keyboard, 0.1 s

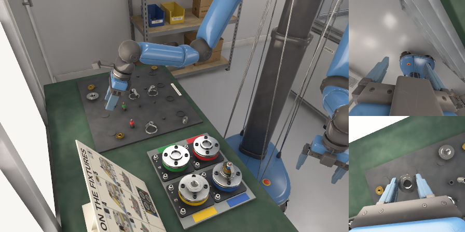R -231 618 769, -41 90 -10, -24 0 97, 49. L 462 658 492, 0 100 0, -87 0 49, 94. Base. Camera 704, 2 66 75, 100 -2 0

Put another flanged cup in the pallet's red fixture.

R> d25 r2 s13 q1 x10
